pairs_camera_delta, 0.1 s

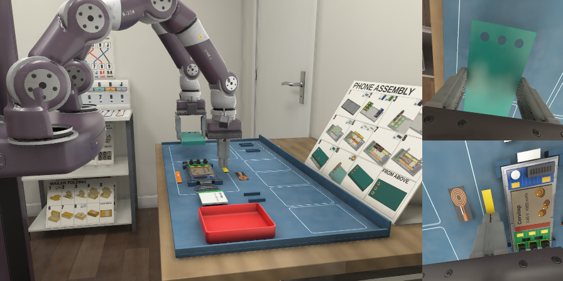R 34 62 973, 0 98 22, -99 4 -17, 0. L -69 -18 1186, 0 97 23, 99 -4 16, 75. Base. Camera 324, -1 -97 -22

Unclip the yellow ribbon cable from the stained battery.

R: position x=+7 y=+13 z=+4 rotation rx=+0.1 ry=+0.0 rz=-0.3 grip=-1 | L: position x=+0 y=+0 z=+0 rotation rx=+0.1 ry=+0.0 rz=+0.0 grip=-10 | base forward=+0 left=+0 turn_left=+0.0
